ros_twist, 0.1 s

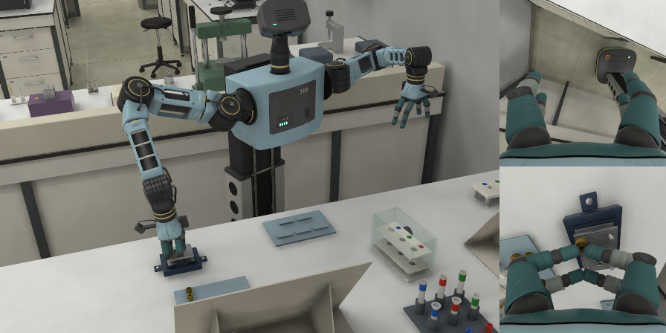R 246 -533 51, 7 12 -99, -85 53 0, 5, tips 19 -12 109, 19 9 109, -19 6 107, -19 -5 107. L 279 403 211, 0 0 -100, 0 -100 0, 112, tips 19 66 131, 19 -66 131, -19 -66 131, -19 66 131. Base. Camera 1361 -1053 988, -72 50 -48, 59 81 -4

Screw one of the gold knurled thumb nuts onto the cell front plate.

right_twist: {linear: {x: 0.023, y: -0.034, z: -0.002}, angular: {x: -0.01, y: 0.00, z: -1.99}}
right_gripper: {position: 0.000}
right_thumb: {thumb_x: 0.000, thumb_y: 0.000, thumb_z: 0.000}
right_index: {index_x: 0.000, index_y: 0.000, index_z: 0.000}
right_middle: {middle_x: 0.000, middle_y: 0.000, middle_z: 0.000}
right_ring: {ring_x: 0.000, ring_y: 0.000, ring_z: 0.000}
left_twist: {linear: {x: 0.000, y: 0.000, z: 0.000}, angular: {x: 0.00, y: 0.00, z: 0.00}}
left_gripper: {position: 0.112}
left_thumb: {thumb_x: 0.000, thumb_y: 0.000, thumb_z: 0.000}
left_index: {index_x: 0.000, index_y: 0.000, index_z: 0.000}
left_middle: {middle_x: 0.000, middle_y: 0.000, middle_z: 0.000}
left_ring: {ring_x: 0.000, ring_y: 0.000, ring_z: 0.000}
cmd_vel: {linear: {x: 0.000, y: 0.000}, angular: {z: 0.00}}
